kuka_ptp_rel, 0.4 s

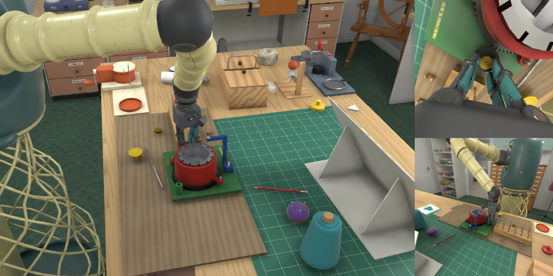R joints 109 37 37 119 -96 -47 -19, 598 -187 66, 0 0 -100, -99 -10 0, 25. Torso joints 845. Base. Camera 219 -1276 919, 31 75 -58, 92 -38 0

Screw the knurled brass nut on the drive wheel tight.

PTP_REL {A1 -0.60, A2 0.35, A3 0.72, A4 -0.56, A5 0.03, A6 -0.54, A7 13.50}
GRIP(14.9)
SET_torso({t1 1.3})
